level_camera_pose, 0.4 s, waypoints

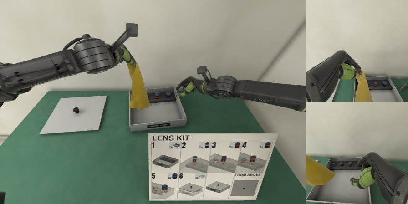R 128 413 457, -67 74 9, 12 -1 99, 25, tips 15 19 124, 15 74 125, 6 44 74, -10 40 66, -21 39 59. L -81 243 446, 42 78 47, 40 31 -86, 0, tips 14 -39 126, 18 -53 126, 7 -45 63, -10 -43 56, -22 -42 51. Base. Camera 621, 0 73 68, 100 0 0
R532603364433574509512499599025t500500500i500500500m500500500r500500500l500500500 L480561361542578547540531414000t500500500i500500500m500500500r500500500l500500500 B500500500

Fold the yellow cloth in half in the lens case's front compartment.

Rt501499500 L481560363536582544560516422000t502485495i501514495
